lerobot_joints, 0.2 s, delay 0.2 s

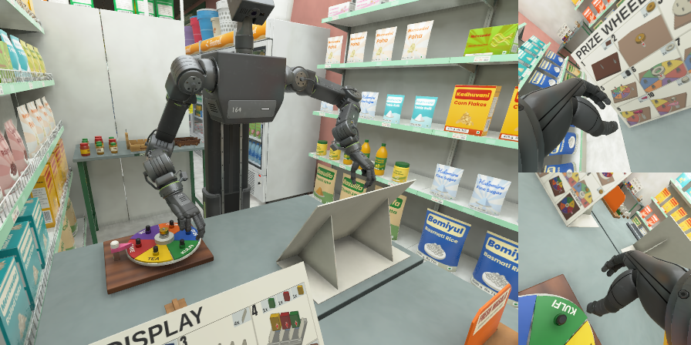R joints -32 14 21 126 45 -68 -37, 305 -294 130, 0 1 -100, 90 44 0, 60, tips 13 3 104, 20 75 105, 5 75 105, -8 34 56, -18 33 50. L joints 4 80 -41 133 17 -62 84, 378 320 202, 0 0 -100, -97 -26 0, 31, tips 13 -17 105, 20 -61 106, 6 -61 106, -9 -34 56, -18 -33 50. Torso joints 917. Base. Camera 970 -470 540, -81 49 -32, 50 86 3
{"right_j1.pos": -32.2, "right_j2.pos": 14.0, "right_j3.pos": 21.4, "right_j4.pos": 125.8, "right_j5.pos": 44.8, "right_j6.pos": -67.9, "right_j7.pos": -37.1, "right_grip.pos": 74, "right_thumb_x.pos": 12.8, "right_thumb_y.pos": 2.7, "right_thumb_z.pos": 104.5, "right_index_x.pos": 19.9, "right_index_y.pos": 75.1, "right_index_z.pos": 105.1, "right_middle_x.pos": 5.2, "right_middle_y.pos": 75.2, "right_middle_z.pos": 105.0, "right_ring_x.pos": -8.2, "right_ring_y.pos": 33.9, "right_ring_z.pos": 55.6, "right_little_x.pos": -18.2, "right_little_y.pos": 32.8, "right_little_z.pos": 50.3, "left_j1.pos": 3.7, "left_j2.pos": 79.7, "left_j3.pos": -40.8, "left_j4.pos": 133.0, "left_j5.pos": 16.5, "left_j6.pos": -62.1, "left_j7.pos": 83.7, "left_grip.pos": 39, "left_thumb_x.pos": 12.7, "left_thumb_y.pos": -17.2, "left_thumb_z.pos": 104.7, "left_index_x.pos": 20.4, "left_index_y.pos": -60.9, "left_index_z.pos": 105.8, "left_middle_x.pos": 5.9, "left_middle_y.pos": -61.5, "left_middle_z.pos": 105.7, "left_ring_x.pos": -8.6, "left_ring_y.pos": -33.7, "left_ring_z.pos": 55.6, "left_little_x.pos": -17.6, "left_little_y.pos": -33.0, "left_little_z.pos": 50.1, "t1.pos": 917.3, "forward.pos": 0.0, "left.pos": 0.0, "turn_left.pos": 0.0}

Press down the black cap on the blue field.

{"right_j1.pos": -19.5, "right_j2.pos": 14.5, "right_j3.pos": 19.0, "right_j4.pos": 120.4, "right_j5.pos": 32.3, "right_j6.pos": -69.8, "right_j7.pos": -19.8, "right_grip.pos": 74, "right_thumb_x.pos": 12.9, "right_thumb_y.pos": 2.7, "right_thumb_z.pos": 104.5, "right_index_x.pos": 19.9, "right_index_y.pos": 75.3, "right_index_z.pos": 105.1, "right_middle_x.pos": 5.2, "right_middle_y.pos": 75.8, "right_middle_z.pos": 105.0, "right_ring_x.pos": -8.2, "right_ring_y.pos": 33.9, "right_ring_z.pos": 56.1, "right_little_x.pos": -18.1, "right_little_y.pos": 32.8, "right_little_z.pos": 50.3, "left_j1.pos": 3.6, "left_j2.pos": 79.6, "left_j3.pos": -40.9, "left_j4.pos": 132.9, "left_j5.pos": 16.4, "left_j6.pos": -62.0, "left_j7.pos": 83.8, "left_grip.pos": 38, "left_thumb_x.pos": 13.4, "left_thumb_y.pos": -17.1, "left_thumb_z.pos": 104.5, "left_index_x.pos": 20.4, "left_index_y.pos": -61.0, "left_index_z.pos": 105.8, "left_middle_x.pos": 5.9, "left_middle_y.pos": -61.5, "left_middle_z.pos": 105.7, "left_ring_x.pos": -8.6, "left_ring_y.pos": -33.7, "left_ring_z.pos": 55.5, "left_little_x.pos": -17.3, "left_little_y.pos": -33.0, "left_little_z.pos": 50.3, "t1.pos": 917.9, "forward.pos": -0.1, "left.pos": 0.0, "turn_left.pos": 0.0}
